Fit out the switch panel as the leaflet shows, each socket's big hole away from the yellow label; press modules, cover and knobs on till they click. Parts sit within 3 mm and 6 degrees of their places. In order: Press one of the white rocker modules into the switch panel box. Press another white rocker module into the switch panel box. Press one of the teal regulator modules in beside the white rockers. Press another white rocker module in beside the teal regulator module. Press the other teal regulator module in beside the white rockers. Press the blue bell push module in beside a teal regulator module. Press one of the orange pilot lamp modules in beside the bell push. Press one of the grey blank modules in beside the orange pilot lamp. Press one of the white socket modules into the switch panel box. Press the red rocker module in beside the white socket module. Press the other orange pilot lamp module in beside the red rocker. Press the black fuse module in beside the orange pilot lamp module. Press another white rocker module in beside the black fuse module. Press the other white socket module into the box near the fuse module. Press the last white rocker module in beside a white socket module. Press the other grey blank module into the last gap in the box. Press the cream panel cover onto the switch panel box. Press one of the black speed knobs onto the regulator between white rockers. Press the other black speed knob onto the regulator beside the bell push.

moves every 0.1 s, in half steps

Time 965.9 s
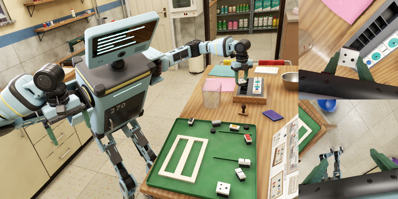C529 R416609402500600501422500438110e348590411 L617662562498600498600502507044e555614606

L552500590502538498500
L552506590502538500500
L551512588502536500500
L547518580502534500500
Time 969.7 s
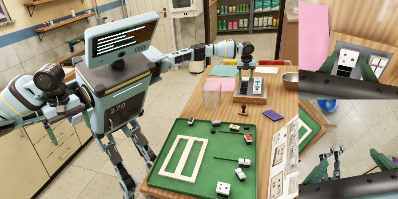C529 R416609402500600501422500438110e348590411 L636678595499600500592501460058e560619598

L500466500500502500500
L495452482500506500500
L484450451500514500500
L475462425500520500500
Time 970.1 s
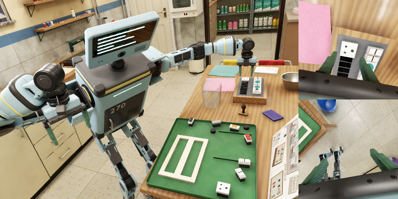C529 R416609402500600501422500438110e348590411 L635669590499600500589501455058e559617600

L468480409500524500500
L466494401500524500500
L464498396500524500500
L464500396498524500500
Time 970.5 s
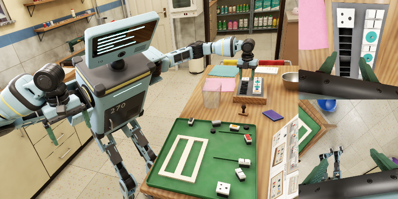C529 R416609402499600501422500438110e348590411 L628666570499600501580501440058e558616601

L464502398498526500500
L464502398500526502500
L464500398500524502500
L464500396500524500500
